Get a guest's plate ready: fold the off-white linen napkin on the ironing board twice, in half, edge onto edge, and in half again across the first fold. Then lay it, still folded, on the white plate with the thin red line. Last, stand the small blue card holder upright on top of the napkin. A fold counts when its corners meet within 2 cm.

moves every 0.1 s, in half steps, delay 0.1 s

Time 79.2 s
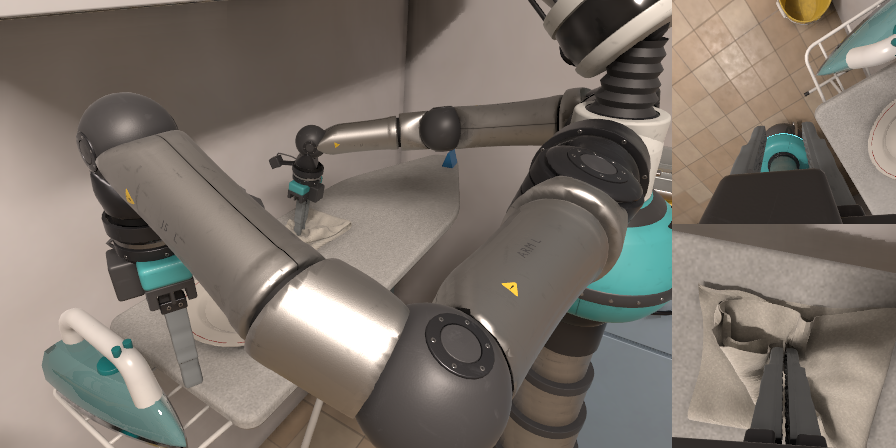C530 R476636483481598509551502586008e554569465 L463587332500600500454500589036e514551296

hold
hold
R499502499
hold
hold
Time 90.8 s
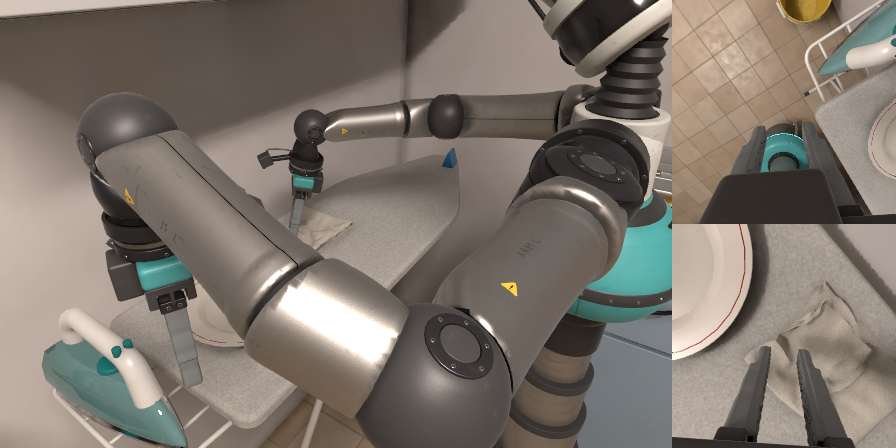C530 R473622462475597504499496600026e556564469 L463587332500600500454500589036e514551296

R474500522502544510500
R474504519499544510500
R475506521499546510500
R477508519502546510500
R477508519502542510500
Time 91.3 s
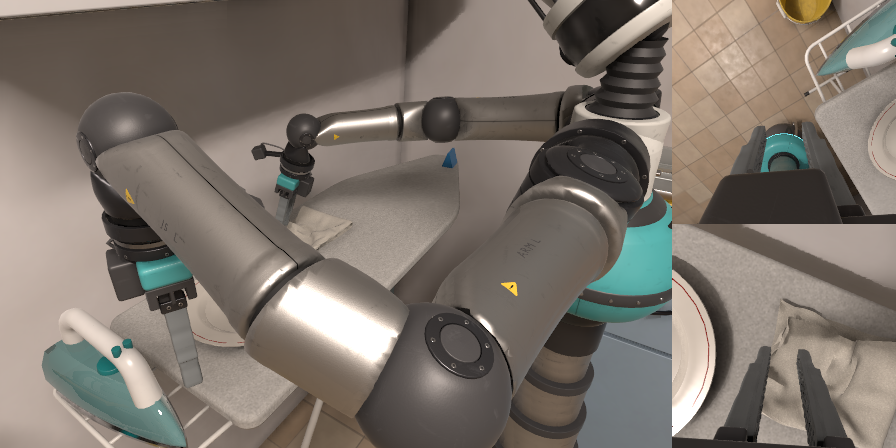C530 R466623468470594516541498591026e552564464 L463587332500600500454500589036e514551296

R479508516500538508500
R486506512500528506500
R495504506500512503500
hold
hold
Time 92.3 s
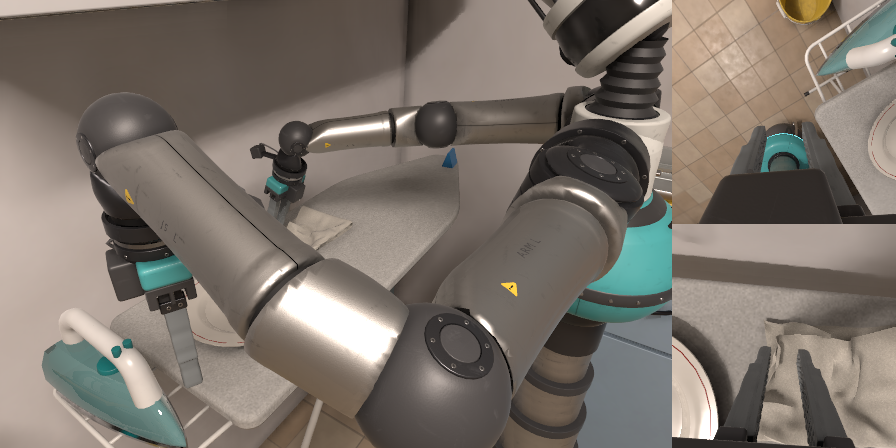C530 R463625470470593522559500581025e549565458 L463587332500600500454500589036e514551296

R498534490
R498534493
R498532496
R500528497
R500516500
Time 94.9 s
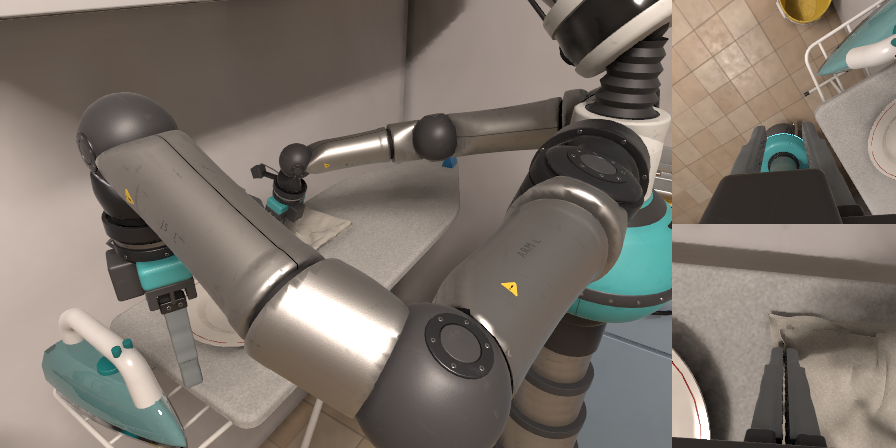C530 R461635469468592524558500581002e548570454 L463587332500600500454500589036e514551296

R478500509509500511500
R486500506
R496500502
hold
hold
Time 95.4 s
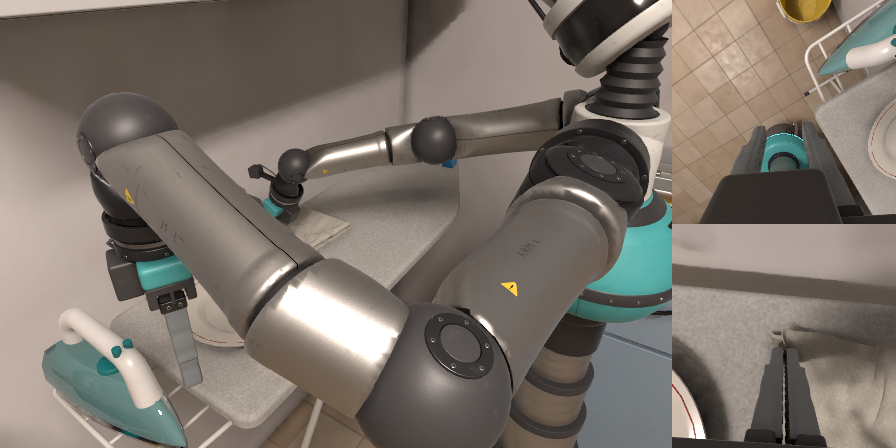C530 R458634470462588528558500581002e547570452 L463587332500600500454500589036e514551296

R504500498
R507502498
R506502500
hold
hold
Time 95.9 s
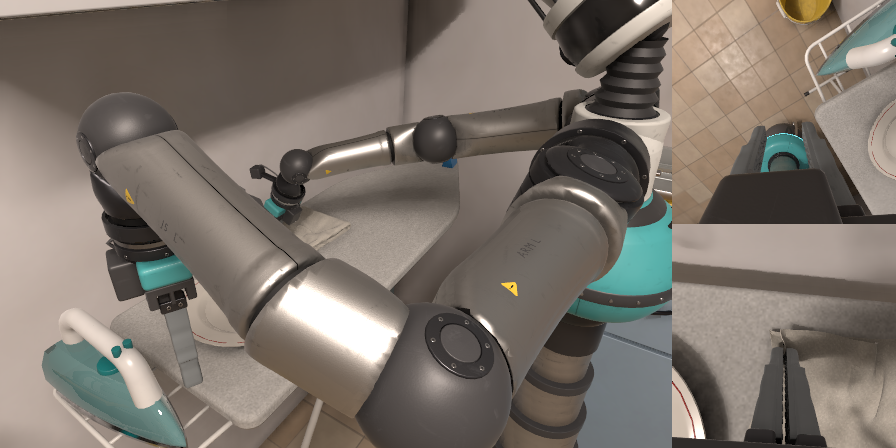C530 R459635470462588528558499581002e548570454 L463587332500600500454500589036e514551296

R501500499500500500512
hold
R500500500
hold
R500498500
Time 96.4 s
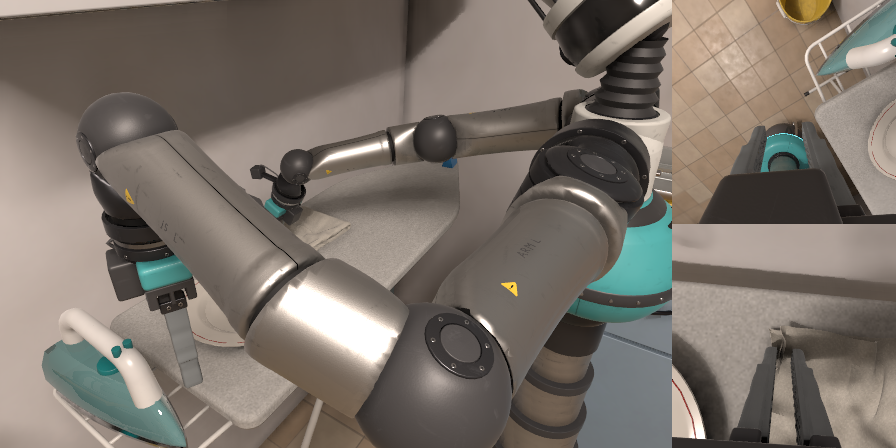C530 R459635470462588528558499581014e548570455 L463587332500600500454500589036e514551296

R500484503500500503500
R502470507
R506472517499500507500
R509480522497500509500
R508490518497500506500
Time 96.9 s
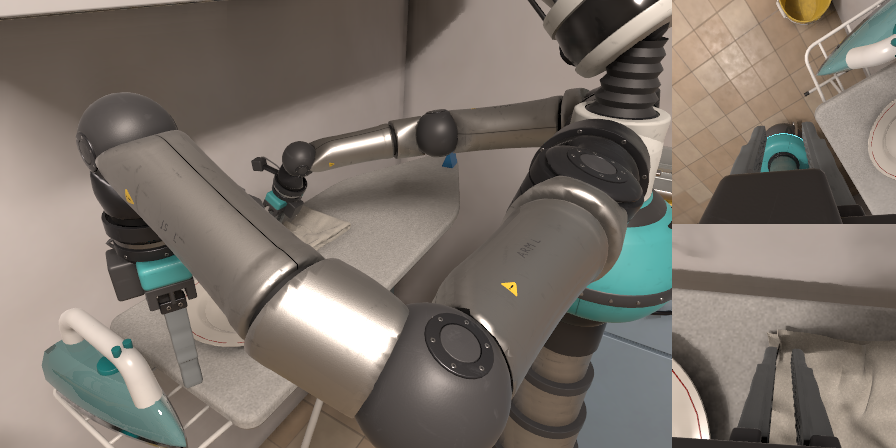C530 R460630472459587527558502581014e552569463 L463587332500600500454500589036e514551296

R502496507
hold
hold
R497508506
R496514510501500499500
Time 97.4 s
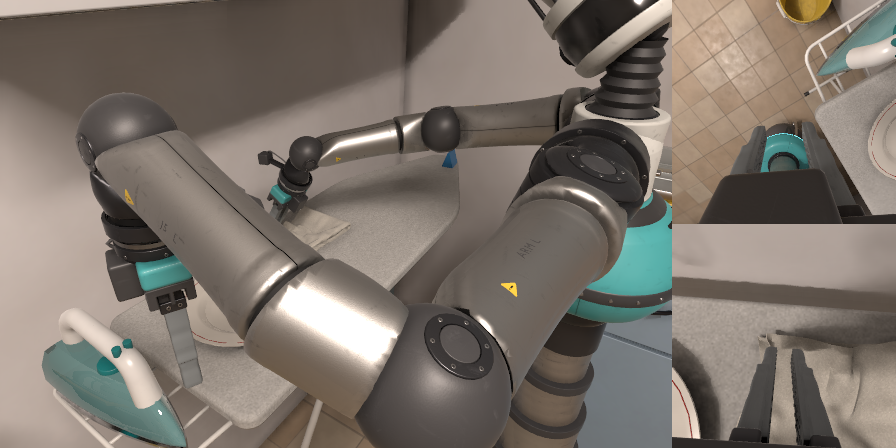C530 R460629474457586527558504581014e553569463 L463587332500600500454500589036e514551296

R495518511
R496520510
R499522507
R499520504
R500512500
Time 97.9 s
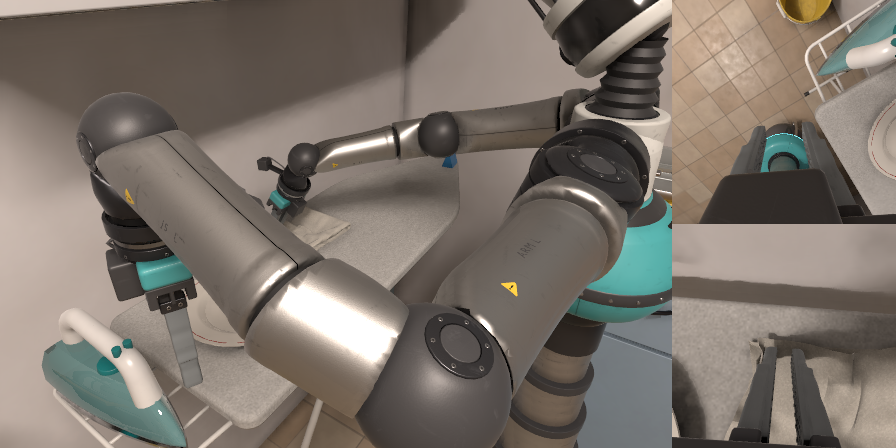C530 R459634477458587527558503581014e551571460 L463587332500600500454500589036e514551296

hold
R500500500
hold
hold
R500502500
hold
hold
R500504500
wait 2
R498504496500500500523
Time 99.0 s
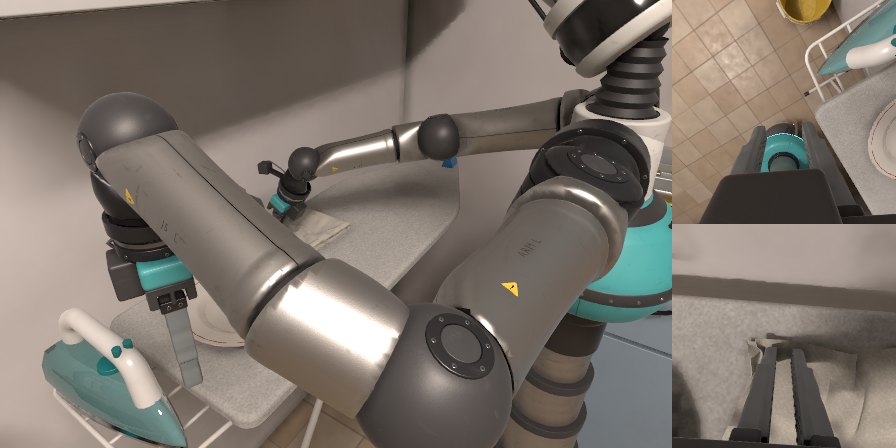C530 R459635477458586527558503581014e551571460 L463587332500600500454500589036e514551296

R495504490
R494504486
R497504489
R500504492501500499500
R500504497503500497500
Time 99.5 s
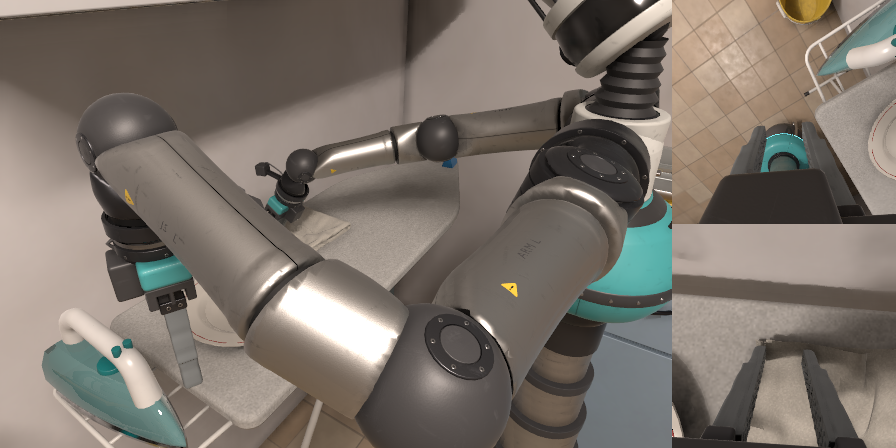C530 R458635474458586528558503581037e550571458 L463587332500600500454500589036e514551296

R501504499504500496500
hold
R500502500503500497500
R500504500
hold
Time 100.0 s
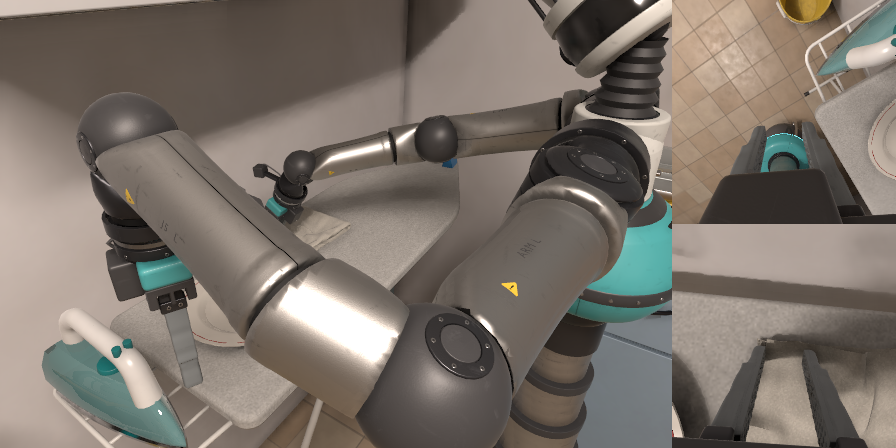C530 R458635474460586530558499581037e549571455 L463587332500600500454500589036e514551296

hold
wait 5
R501502499
R503490497
R503476494
R505466489499502499500
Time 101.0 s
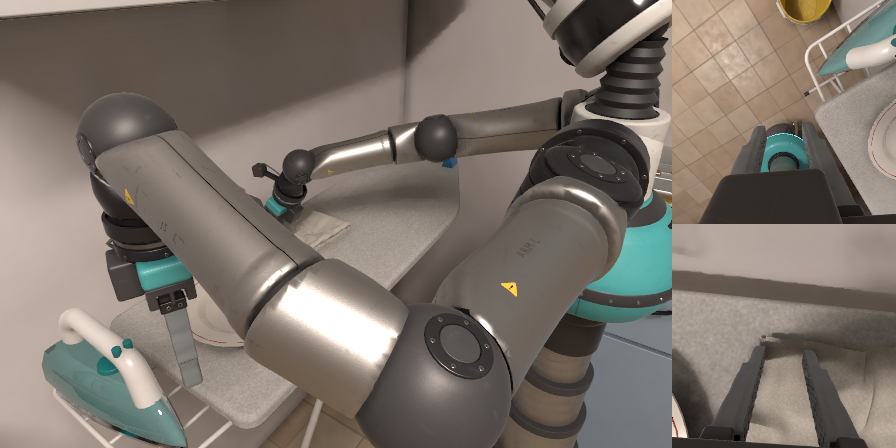C530 R458633473460586530558498582037e549570457 L463587332500600500454500589036e514551296

R508466480494502497500
R509470476494500497500
R510478474496500496500
R508488483
hold
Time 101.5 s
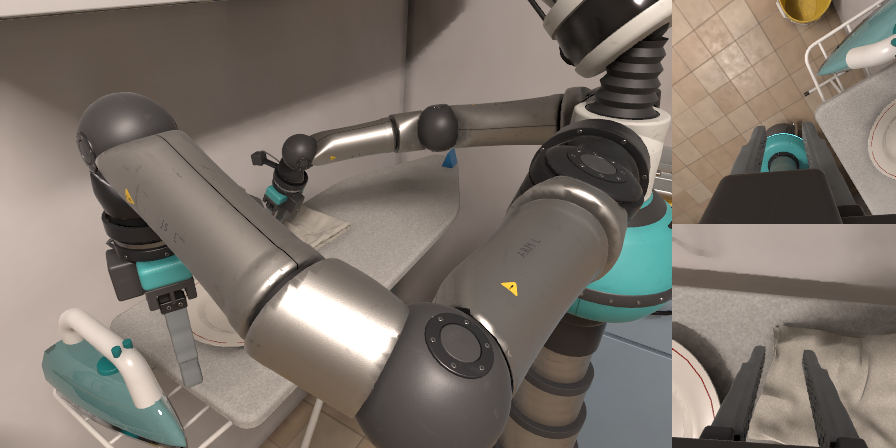C530 R461626467462588527559500581037e550567460 L463587332500600500454500589036e514551296

hold
hold
R505508513500500500494
R509516528
R512524534500500500494
R509528528
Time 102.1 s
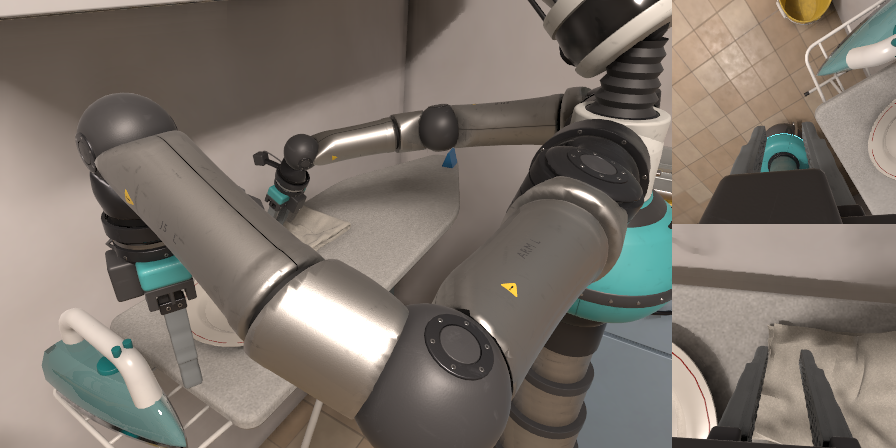C530 R462628471462588527559500581027e552568463 L463587332500600500454500589036e514551296

R508532518500500500497
R503532511
R503520506
hold
hold
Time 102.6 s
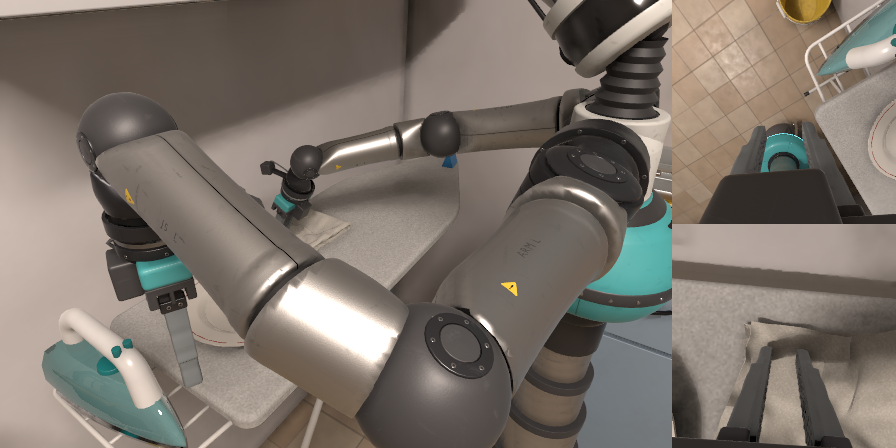C530 R463635475462589527559500581024e553571463 L463587332500600500454500589036e514551296

hold
R500500497
R500500494
R501500493
R501500493
R503500494
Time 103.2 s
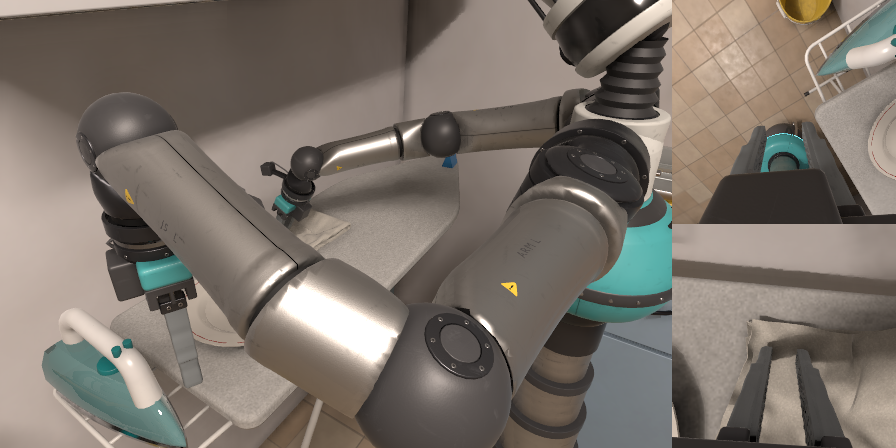C530 R464635474462588527559500581024e553571463 L463587332500600500454500589036e514551296

R503500494
hold
hold
R500494500
R500486500
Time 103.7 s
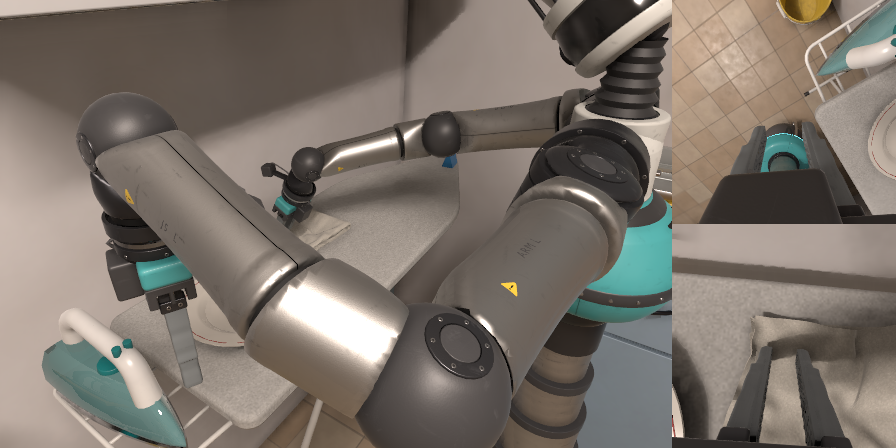C530 R464635473462588527559500581024e553571463 L463587332500600500454500589036e514551296

R500474500
R500468497
R502460480499498499500
R507456463496498496500
R513464449
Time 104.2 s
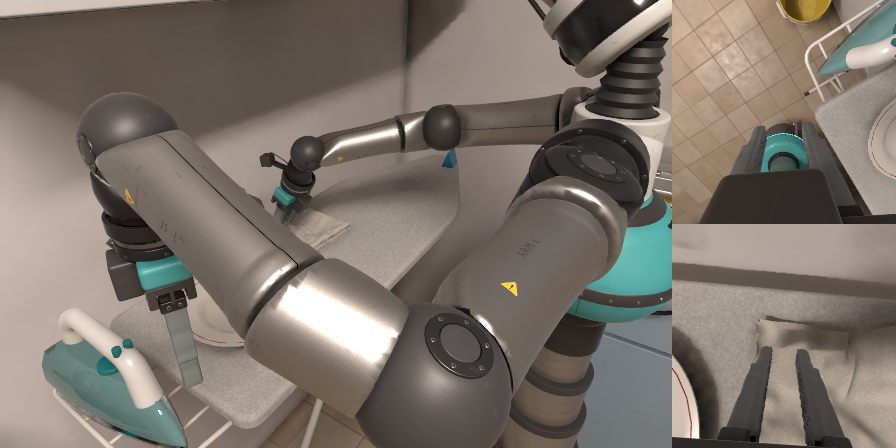C530 R464627470463589526558500581024e553566465 L463587332500600500454500589036e514551296

R515476443
R517490447
R514496456
R508498474
R503500491
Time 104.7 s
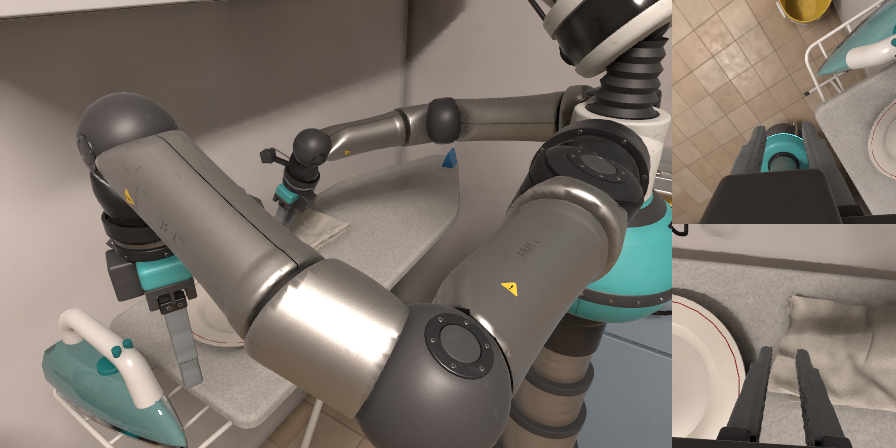C530 R468622457463590526558500581024e553565466 L463587332500600500454500589036e514551296

hold
hold
R510512495494500489500
R521524492489500479500
R524530492485500475500
R522532494484502474500
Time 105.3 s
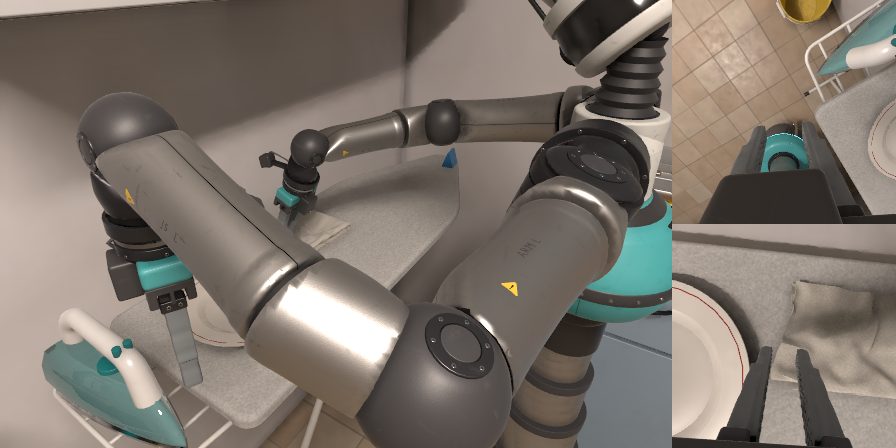C530 R471625455473594521558499581024e552566463 L463587332500600500454500589036e514551296

R520532494485502472500
R515532492486500474500
R513530495490500482500
R508526497
R506516500500500497500
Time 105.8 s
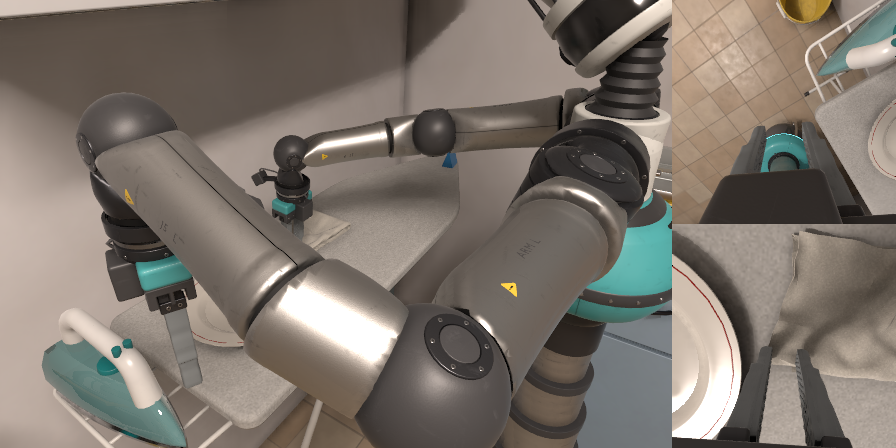C530 R475634454493599509558497581024e547568453 L463587332500600500454500589036e514551296

hold
hold
R499500501
hold
hold
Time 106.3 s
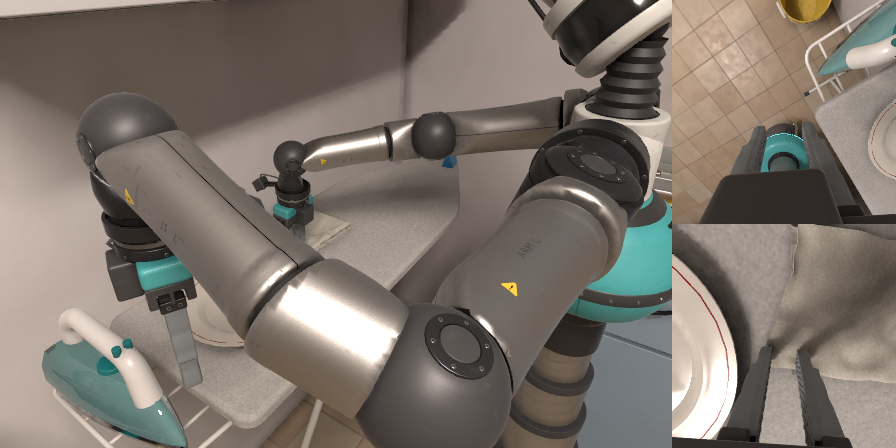C530 R476635454494599509558496581024e547568452 L463587332500600500454500589036e514551296

hold
R500502500
R500504500
R500506500
R500506500
hold
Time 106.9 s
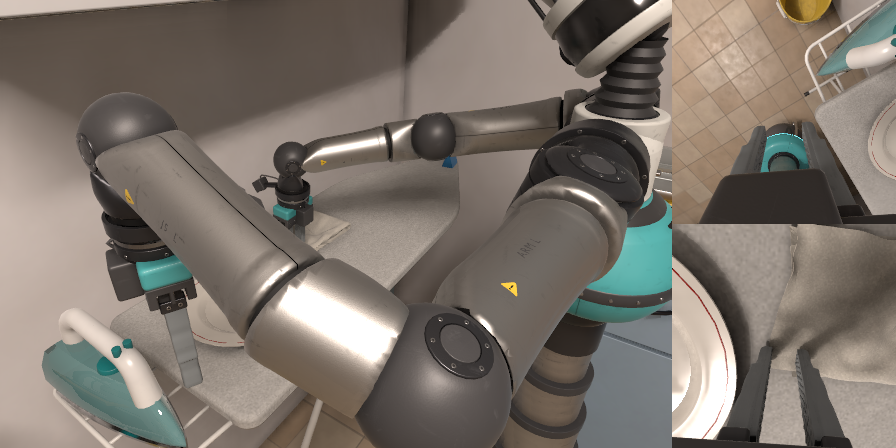C530 R476636454494599509558496581024e547569452 L463587332500600500454500589036e514551296

hold
R500502500500500500493
R503502503
R504504507
R506504508500500500493
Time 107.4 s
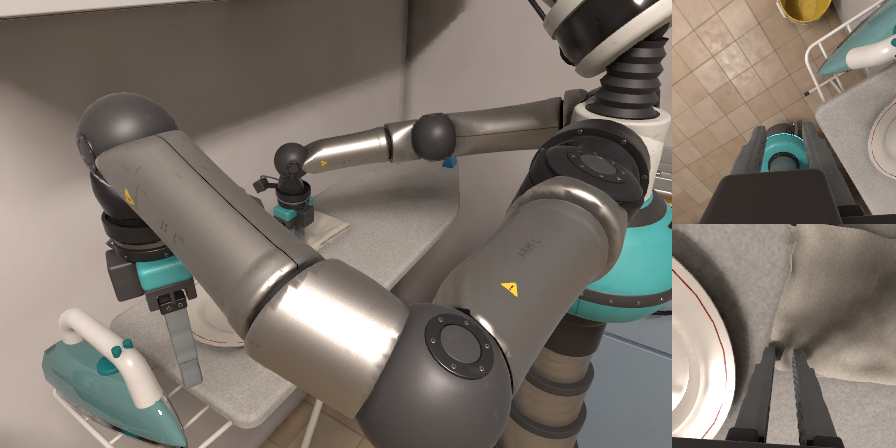C530 R476636454494599509558496581017e547569453 L463587332500600500454500589036e514551296

R504506507
R504506504500500500497
R506506505
R506506505499500499497
R504506507
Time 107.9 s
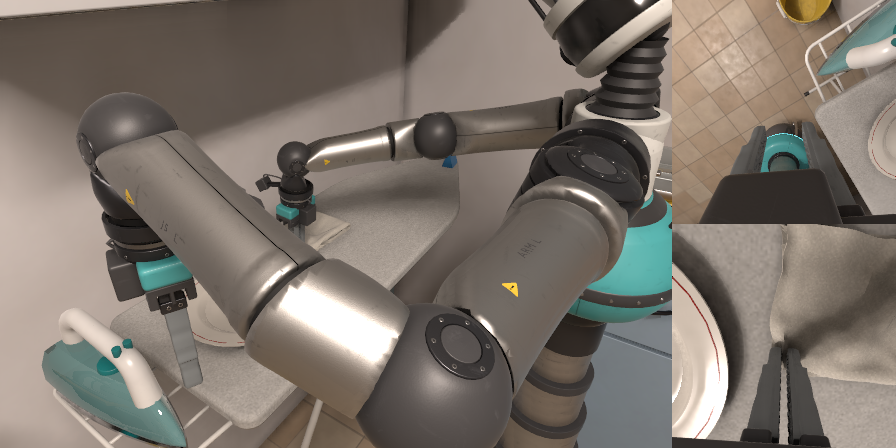C530 R477636456494599509558497581002e548569455 L463587332500600500454500589036e514551296

hold
hold
R503506503500500500497
hold
hold
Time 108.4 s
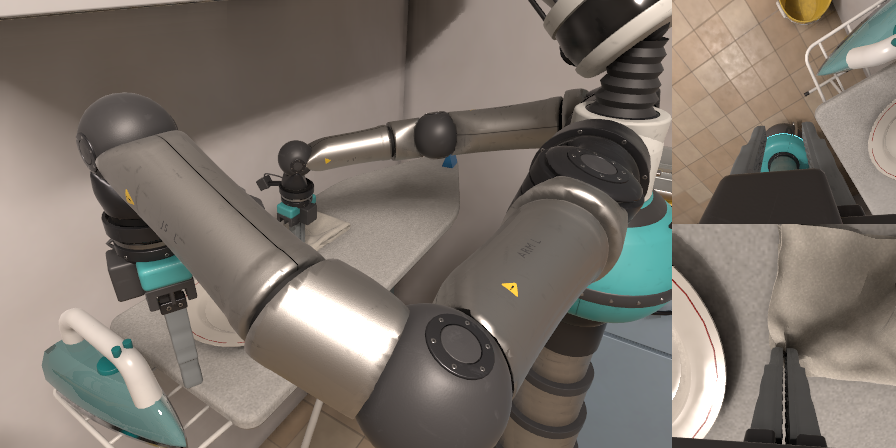C530 R477636456493599508558497581002e549569456 L463587332500600500454500589036e514551296

R503506503501500499504
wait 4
R504502501
R506498500
R506494500
R507494498
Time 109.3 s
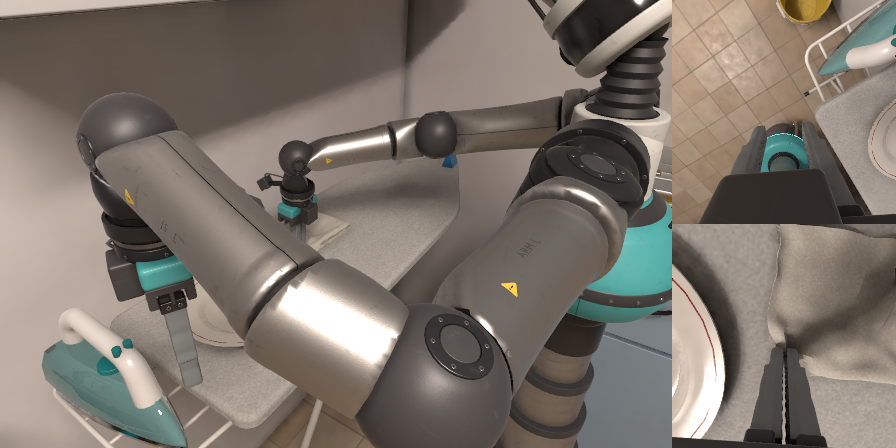C530 R478636456493599509558496581002e549569457 L463587332500600500454500589036e514551296

R506496500
R503498500
hold
hold
R500500500500500500512
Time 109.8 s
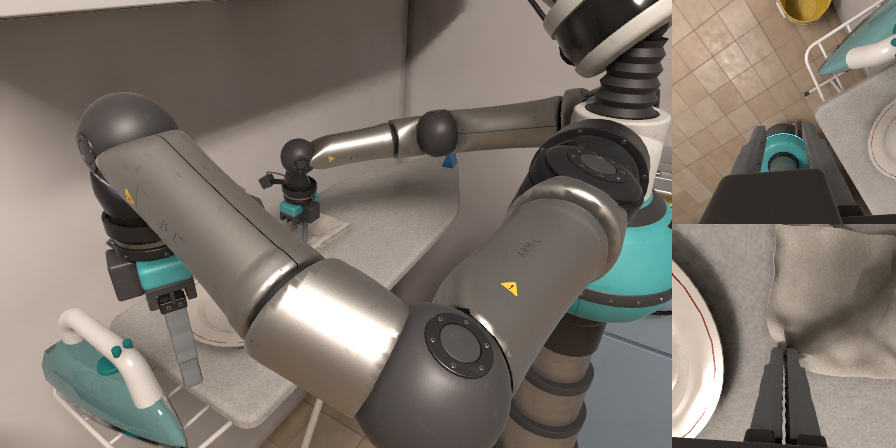C530 R479635456494599509558496581002e550569458 L463587332500600500454500589036e514551296

hold
hold
hold
R500498500
R497484500
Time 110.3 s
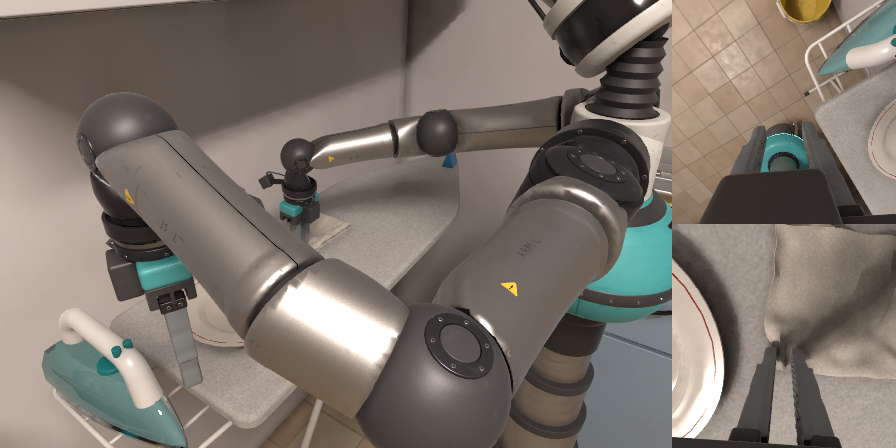C530 R479635456494599509558496581014e550569458 L463587332500600500454500589036e514551296

R494470500
R490466502506500511500
R486466503512500522500
R482468505514500526500
R477472504514500526500
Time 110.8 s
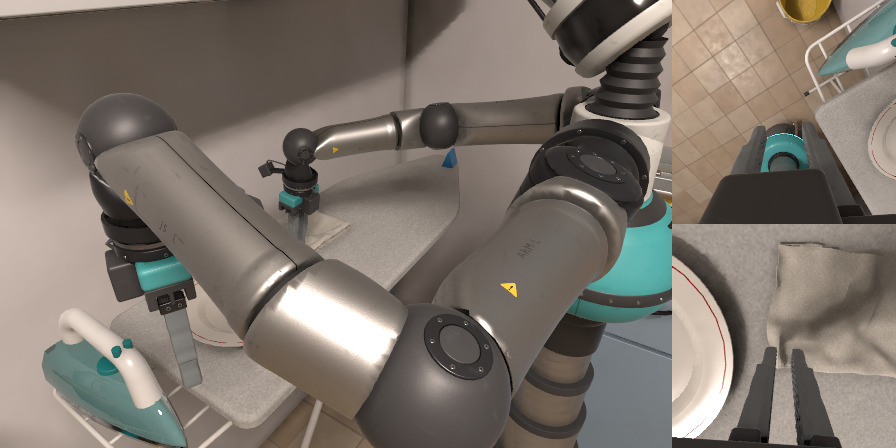C530 R476627456483597515558498581014e553566465 L463587332500600500454500589036e514551296

R473478502514500526500
R475480504512500522500
R483488503507500512500
hold
hold
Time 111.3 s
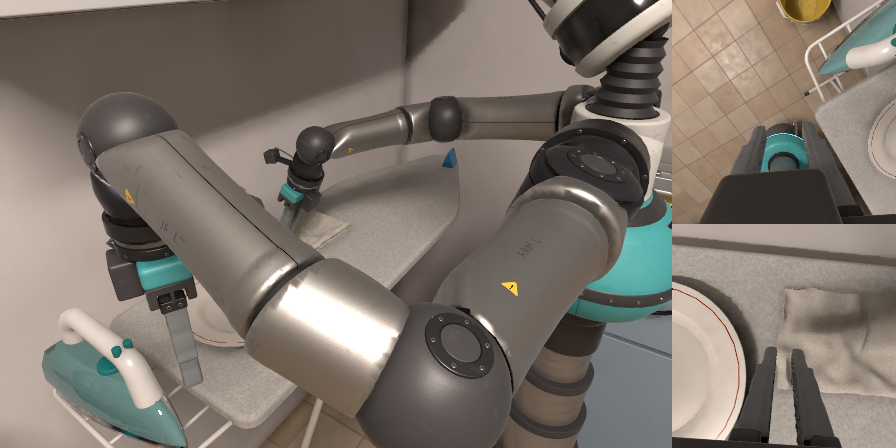C530 R471622457466591524558500581014e554565467 L463587332500600500454500589036e514551296

hold
R510498518497500497524
R523496540496500493500
R533496561491502489500
R538498571488502486500
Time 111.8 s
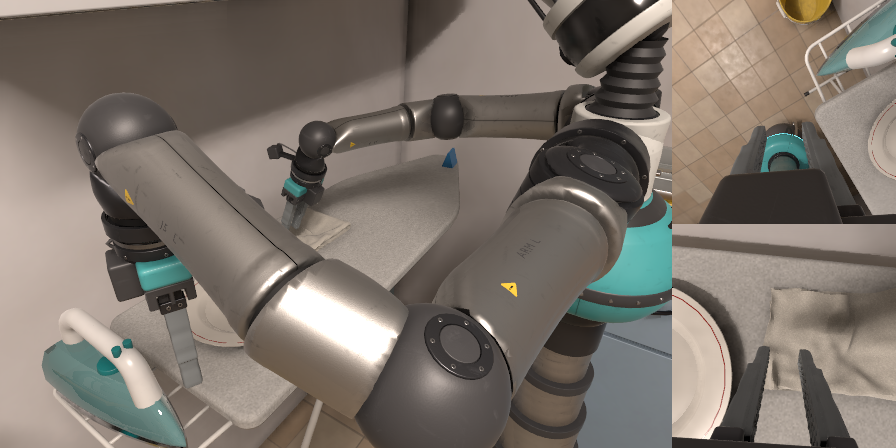C530 R475621465470593521559500581038e558564472 L463587332500600500454500589036e514551296

R542502578487500485500
R545506581487500485500
R546512582487502485500
R545516581488502483500
R542520575490500485500
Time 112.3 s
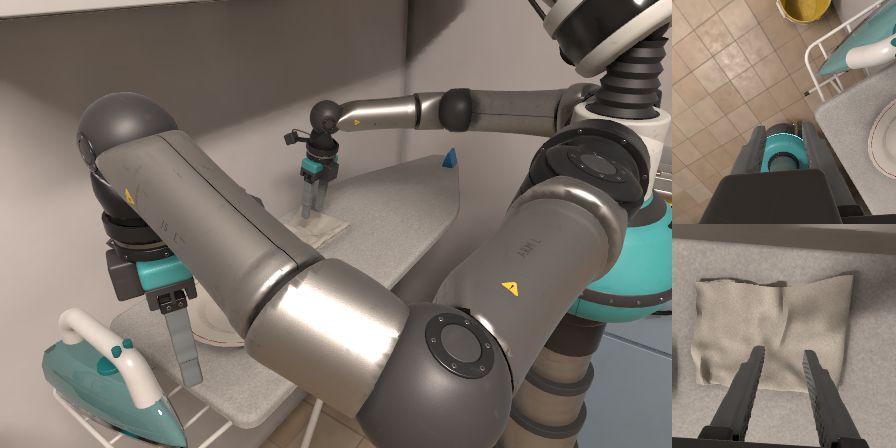C530 R487624486484598510560502580038e564564478 L463587332500600500454500589036e514551296

R538520568490500488500
R530518556491500489500
R523514540494500492500
R512508519
R504502507
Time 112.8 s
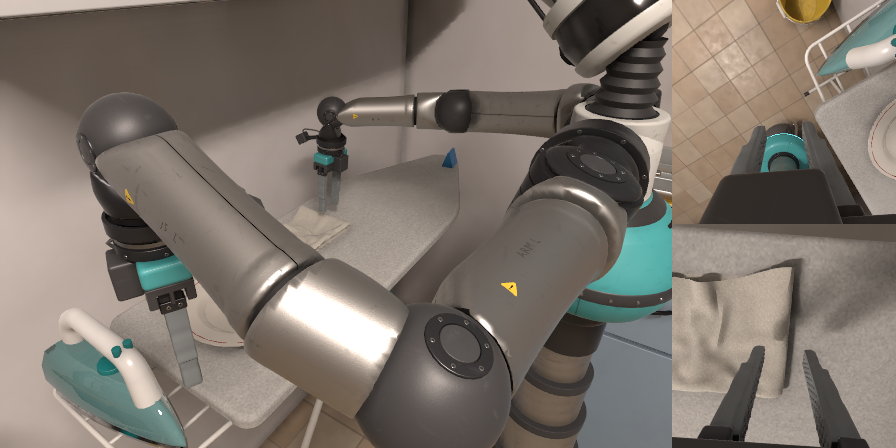C530 R494628499493600502560502580038e563564478 L463587332500600500454500589036e514551296

hold
hold
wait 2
R497506497
R493518493
R491528492
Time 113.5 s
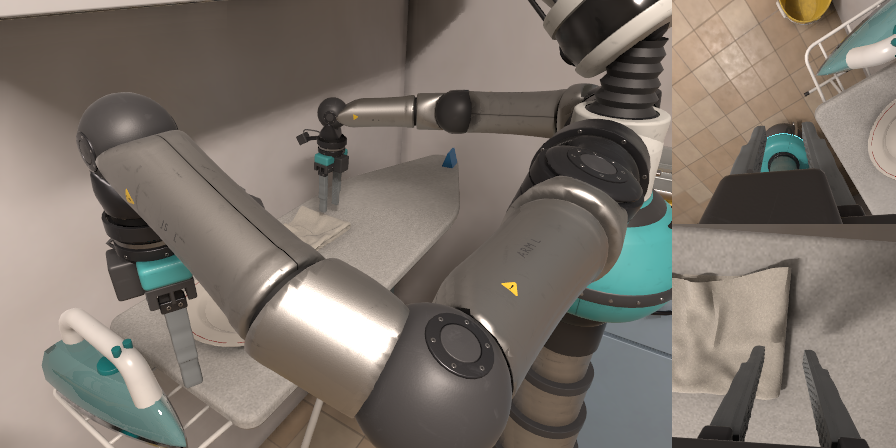C530 R494629499493600503560502580038e563565477 L463587332500600500454500589036e514551296

R491530492
R494526495
R497520497
R500516500
R500512500
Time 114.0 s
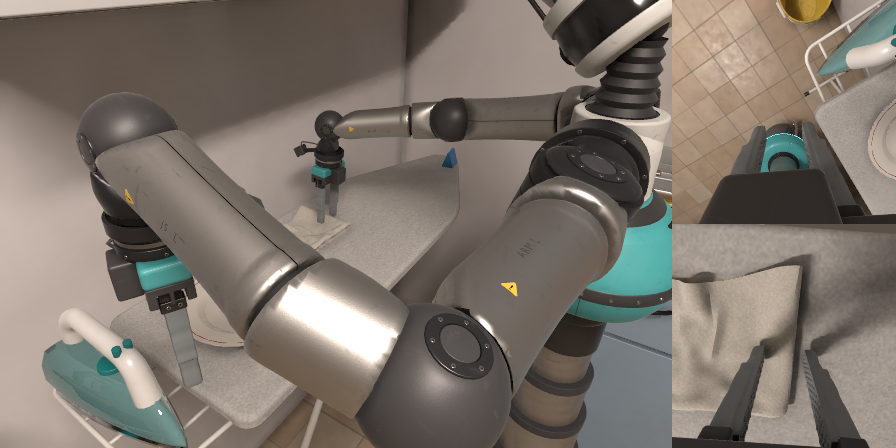C530 R492636498493600503560502580038e560568474 L463587332500600500454500589036e514551296

R499508499
R499506499
R501506499
R501508499
hold
